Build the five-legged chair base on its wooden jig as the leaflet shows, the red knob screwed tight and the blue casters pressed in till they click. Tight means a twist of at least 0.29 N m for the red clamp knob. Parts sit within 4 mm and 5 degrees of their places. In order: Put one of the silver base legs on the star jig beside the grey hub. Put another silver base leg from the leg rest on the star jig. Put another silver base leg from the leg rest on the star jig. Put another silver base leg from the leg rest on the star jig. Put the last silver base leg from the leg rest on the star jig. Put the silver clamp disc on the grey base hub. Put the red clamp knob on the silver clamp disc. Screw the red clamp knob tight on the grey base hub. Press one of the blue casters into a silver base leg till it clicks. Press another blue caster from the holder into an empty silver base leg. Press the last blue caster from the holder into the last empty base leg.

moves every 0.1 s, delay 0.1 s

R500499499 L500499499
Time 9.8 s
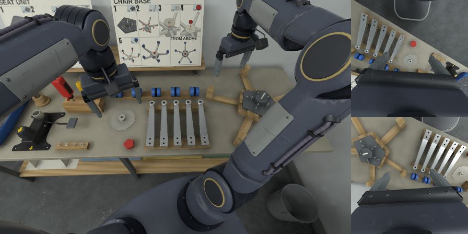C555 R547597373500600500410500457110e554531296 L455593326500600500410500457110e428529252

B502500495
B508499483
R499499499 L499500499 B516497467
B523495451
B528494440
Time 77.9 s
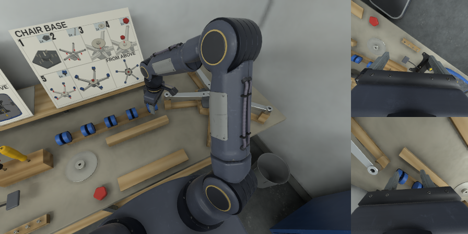C555 R471646366495600502462500408058e522541323 L373606246500600500441500419110e421543184

R447501460499517499500
R446500458499517499500
R445498458499517500500
R445497459499518500500e458505477
R446498460499517500500
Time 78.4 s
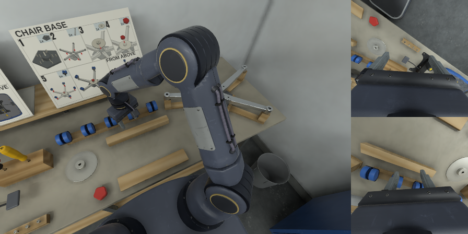C555 R442646346498600502436500423058e502542316 L373606246500600500441500419110e421543184

R444499459499516500500
R444501459499515500500
R447502460500513500500
R447506459500512500500
R448510461499512500500
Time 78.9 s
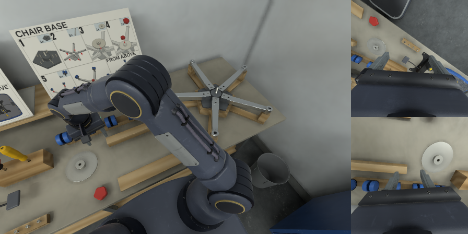C555 R413647325499600501417500444058e481549303 L373606247500600500441500419110e421543184

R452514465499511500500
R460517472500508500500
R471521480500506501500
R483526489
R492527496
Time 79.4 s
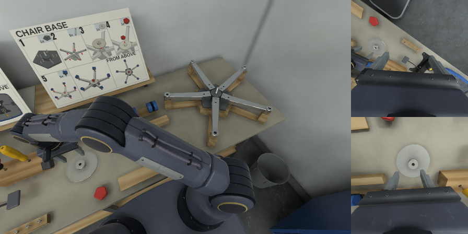C555 R393656311500600501410501457058e464565294 L373606247500600500441500419110e422543185

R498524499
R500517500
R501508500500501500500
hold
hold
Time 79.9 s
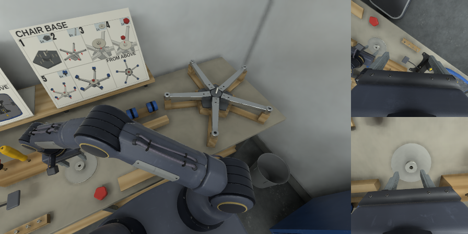C555 R391665310500600501409500458058e460572294 L373606247500600500441500419110e422543185

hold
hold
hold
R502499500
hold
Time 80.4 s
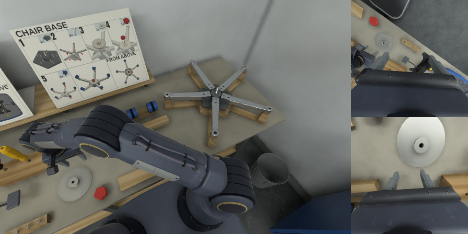C555 R391665310500600501409500458058e460572294 L373606247500600500441500419110e422543185

hold
hold
R500499490
R498498479
R496497466499499500500
R496497461
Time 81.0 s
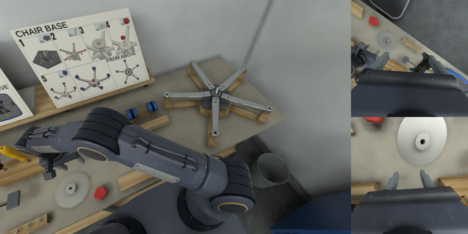C555 R390665305500600500409500458058e459571292 L373606247500600500441500419110e422543184

R497498465
R498499473
R500500485
R501499494
R501499499
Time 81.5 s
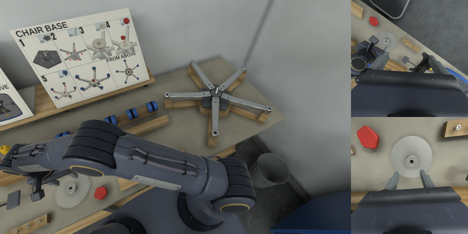C555 R389665291500600500410500457058e458571284 L373606247500600500441500419110e422543185

hold
R501500499
R502500494
R503500487500500501500
R503500483
R502499484
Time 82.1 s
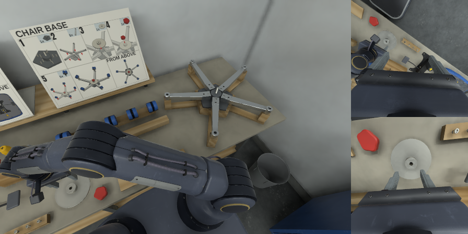C555 R389665289500600500410500457058e459570283 L373606247500600500441500419110e422543185

R502499490
R501499496
hold
hold
R501506500
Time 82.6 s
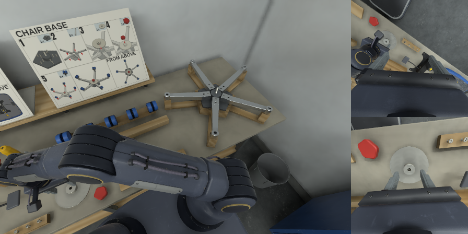C555 R389665284499600500410499457058e459569280 L373606247500600500441500419110e422543185

R501514500
R501521500
R501523500
R501522500500500499500
R501519500
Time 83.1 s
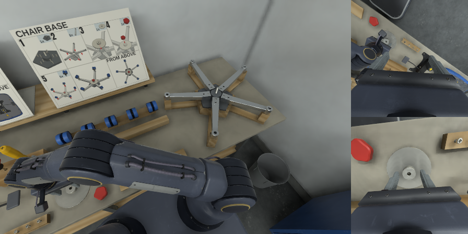C555 R389674284500600500410500457058e457573280 L373606247500600500441500419110e422543185

R501510500
hold
R501499500
R501499500500500501460
R501499500500500501460
R501499500500500500460
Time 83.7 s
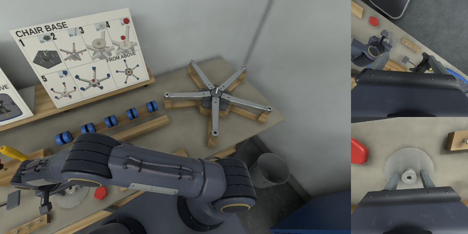C555 R389678284500600500410500457058e455577281 L373606247500600500441500419110e422543185

hold
R501499500500500500460
R501499500500500500490
R501498500500500500490
R501491500500500500490
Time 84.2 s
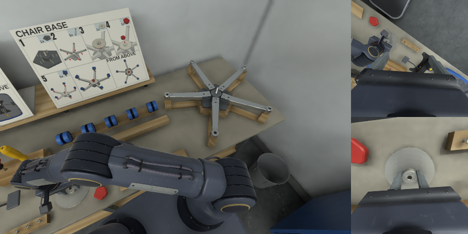C555 R389678284500600500410500457038e455577281 L373606247500600500441500419110e422543185

R500481499
R500468498
R501460498
R501463500
R501474501
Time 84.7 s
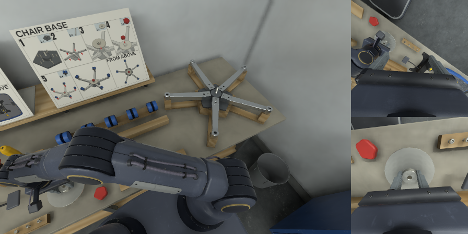C555 R389665284500600499410500457038e458571280 L373606247500600500441500419110e422543185

R500486501
hold
hold
hold
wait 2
R510497505
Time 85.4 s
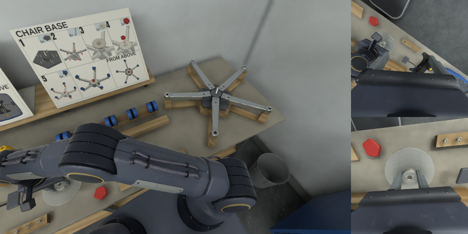C555 R389660285500600499410500457038e460568280 L373606247500600500441500419110e422543185

R521496513
R535494526
R546493536
R554491542
R557490543
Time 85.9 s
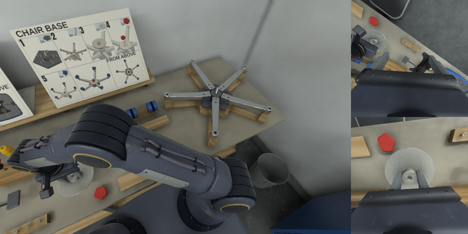C555 R401659294500600499410500457038e467558286 L374606247500600500441500419110e422543185

R558491542
R560492542501500500500
R560493540
R558493538
R557492538
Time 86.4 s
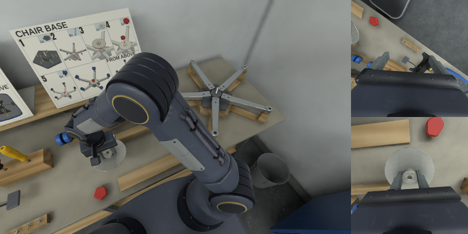C555 R431655316499600500410499457038e486543298 L373606247500600500441500419110e421543185

R558490539
R556490539
R555490541
R555491540
R557491539
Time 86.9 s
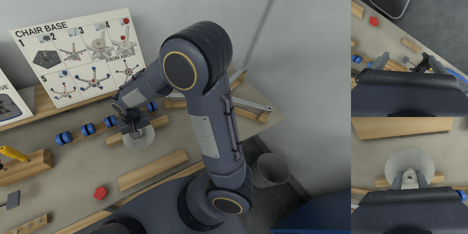C555 R459651336500600500410500457038e507536308 L373606246500600500441500419110e421543184

R557492538
R558491540
R559491541
R562491544
R562492543
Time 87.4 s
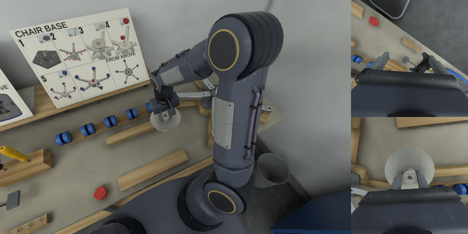C555 R489647357500600500410500457038e526535313 L373606246500600500441500419110e421543184

R558493539
R556492539
R554491540
R555491541
R556491540
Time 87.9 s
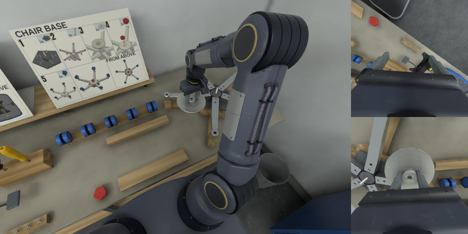C555 R518643378500600500410499457038e537537318 L373606246500600500441500419110e421543184

R557491539
R556492536
R548495531
R539498527e505517519
R523504517
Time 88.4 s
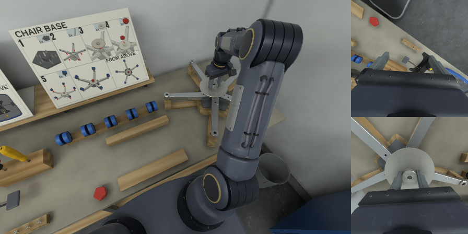C555 R546640397499600500410499457038e544545328 L373606246500600500441500419110e421543184

R512509509
R505512502
R501511500
R500507499
hold
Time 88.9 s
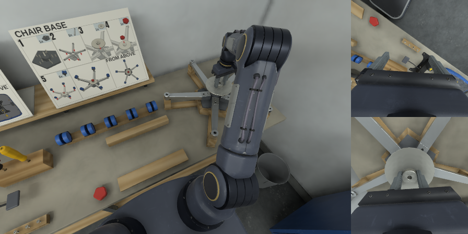C555 R553645403500600500410500457038e545550333 L373606246500600500441500419110e421543184

hold
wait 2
R500498499
R499498498
hold
hold
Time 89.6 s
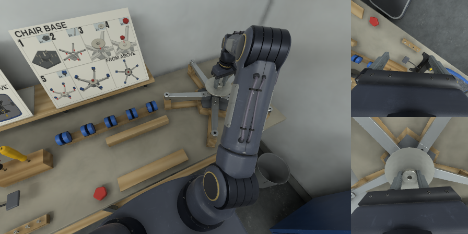C555 R553646402500600500410500457038e545550333 L373606246500600500441500419110e421543184

hold
R499501500
R497503501
R497506501
R499507500
R500508499
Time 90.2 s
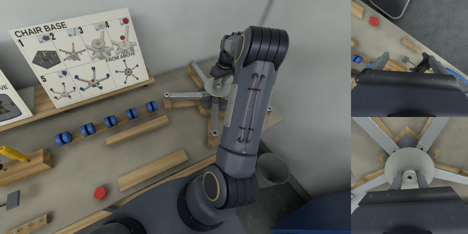C555 R552647403500600500410500457038e544551334 L373606246500600500441500419110e421543184

R501510499
hold
hold
hold
R501506500
R501502501
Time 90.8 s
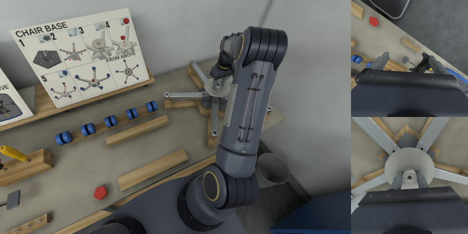C555 R552647404500600501410500457038e544551335 L373606247500600500441500419110e421543185

R501497500
R500493499
R500492498
hold
hold
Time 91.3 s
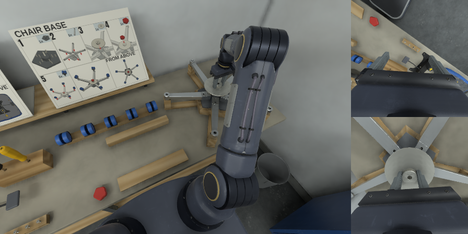C555 R552646403500600500410500457038e544551334 L373606246500600500441500419110e421543184

hold
R501501497
R501504496
R500506497
R500507499
R500507499
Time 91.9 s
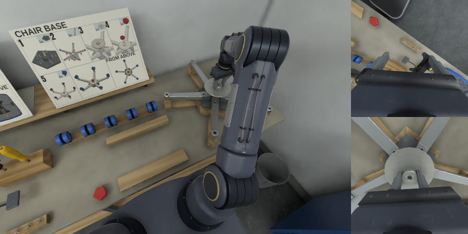C555 R552648402500600500410500457038e544551334 L373606246500600500441500419110e421543184

R501507499
hold
R500500499
hold
hold
R500505498
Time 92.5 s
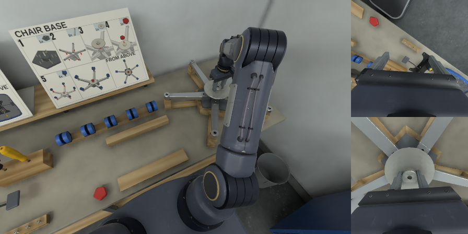C555 R552651402500600500410500457038e544552335 L373606246500600500441500419110e421543184

R499512498
R499517498
R500515498
R500509498
hold
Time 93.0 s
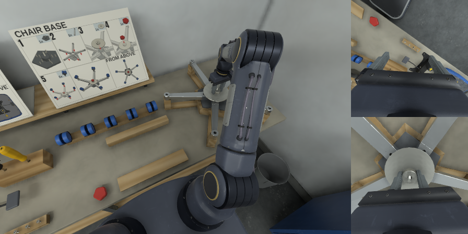C555 R552657402500600500410500457038e544554337 L373606246500600500441500419110e421543184

hold
hold
R500501498500500500520
hold
hold
R500501499
